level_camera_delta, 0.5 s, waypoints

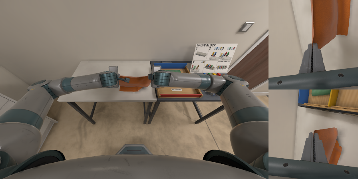R 132 474 505, 0 64 77, 0 77 -64, 2. L -124 476 503, -1 64 77, 1 77 -64, 2. Base. Head 0 52. Camera 688, 0 79 61, 100 0 0

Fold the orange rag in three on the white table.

R500436550483499501498 L501437549483501500498 B500500500 E500500
